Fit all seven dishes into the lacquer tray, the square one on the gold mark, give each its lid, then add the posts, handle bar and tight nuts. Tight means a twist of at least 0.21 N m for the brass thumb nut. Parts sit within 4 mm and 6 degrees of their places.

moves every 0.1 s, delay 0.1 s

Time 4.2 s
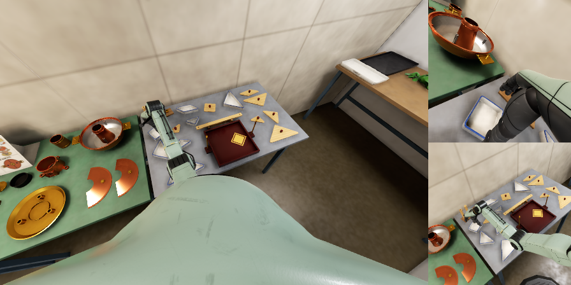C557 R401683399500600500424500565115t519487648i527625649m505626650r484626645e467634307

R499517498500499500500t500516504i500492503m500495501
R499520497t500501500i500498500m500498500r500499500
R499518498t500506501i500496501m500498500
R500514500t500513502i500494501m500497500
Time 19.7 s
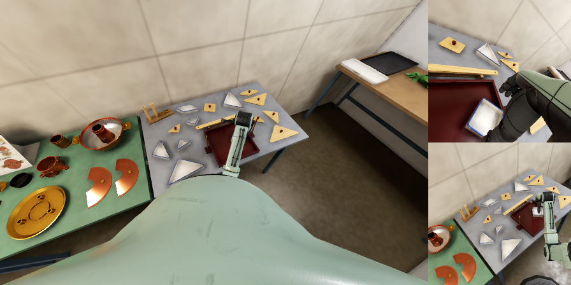C557 R541675386500600500535500594104t519495649i528618650m505618650r484626646e511654282

Rt500494499m502506500r502428465
Rt500495499i502502500m503506500r503436443
Ri501503500r503469443
Ri501503500m501502500
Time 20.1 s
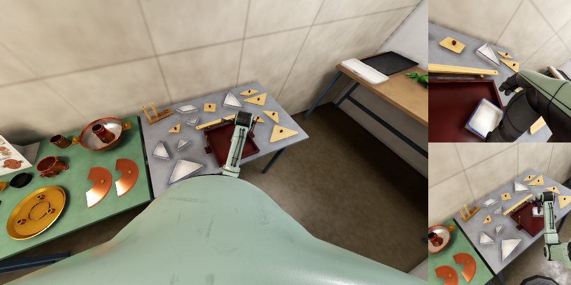C557 R541675386500600500535500594114t519489648i529622650m507623650r484564626e511654282

Rt500499500
Rr500500497
hold
Rr500500499
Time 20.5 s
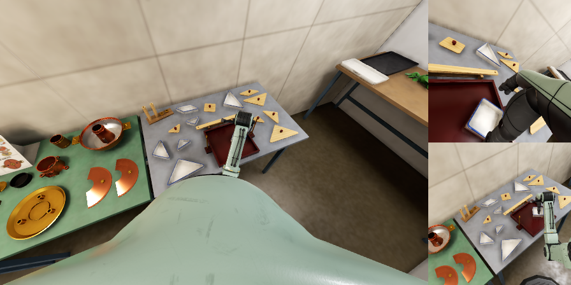C557 R541675386500600500535500594115t519486647i530623650m508626650r487548581e511654282

R498499501500499500500t500508501i500497500m500496500
R495497503500497500500t500512501i500494500m500493500
R491496506500494500500t500512501i500492500m500490500
R486495509500492500500t500510500i500493499m500490500
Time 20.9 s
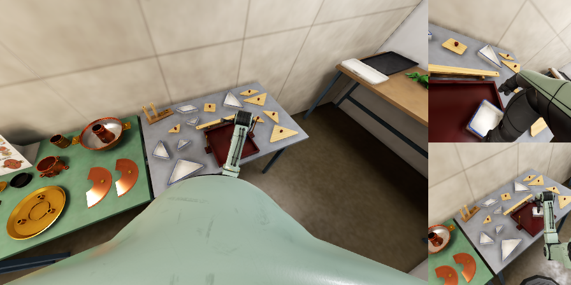C557 R540675387500600500532500595103t519496649i530617651m508620650r487548580e511654283

R479494513500489500500t500509500i500493499m500489500
R473492516500486500500t500510500i500491499m500489500
R469490517500484500500t500511500i501490500m500489500
R466489516500483500500t500511500i501490500m500489500
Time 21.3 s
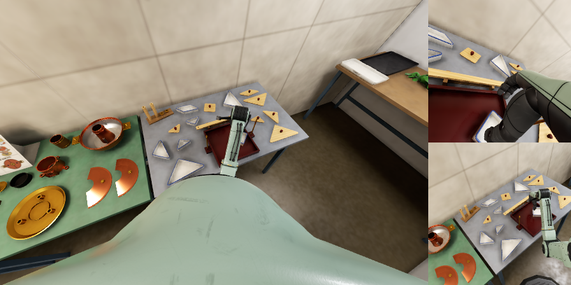C557 R530672393501600500514500599079t519508649i530606650m508606650r487548580e510652287

R465491514500483501500t500510500i500490500m500489500
R466493511500483501500t500510500i500489500m500489500
R467496508500482501500t500509500i500489500m500489500
R465496505501482501500t500509500i500489500m500490500
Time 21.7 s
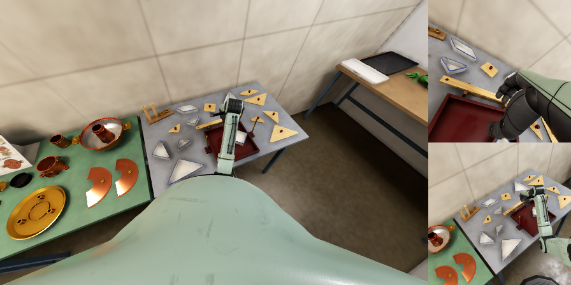C557 R515668399501600499488501599052t519521649i531593650m508592650r487548580e508649294

R465497502501483500500t500509500i500489500m500490500
R465498500500483500500t500509500i500493500m500495500
R465499499500483501500t500503500i500495500m500495500
R465501498500482501500t500503500i500496500m500496500
